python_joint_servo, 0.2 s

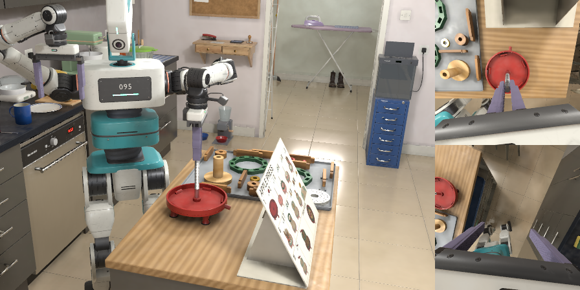R joints 144 45 -103 96 -48 111 -105, 360 -230 1260, 0 0 -100, -34 -94 0, 128. L joints 111 23 -102 61 -72 96 -76, 576 184 1089, 0 0 -100, 92 -39 0, 15. Torso joints 386. Base. Camera 1996 -168 1679, -90 27 -35, 28 96 2
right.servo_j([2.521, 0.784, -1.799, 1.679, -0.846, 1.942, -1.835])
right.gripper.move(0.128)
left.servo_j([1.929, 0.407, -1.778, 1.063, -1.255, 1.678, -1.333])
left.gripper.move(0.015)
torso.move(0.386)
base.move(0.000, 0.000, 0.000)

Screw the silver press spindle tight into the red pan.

right.servo_j([2.520, 0.785, -1.799, 1.680, -0.846, 1.942, -1.835])
left.servo_j([1.905, 0.408, -1.730, 1.060, -1.292, 1.700, -1.840])
left.gripper.move(0.000)
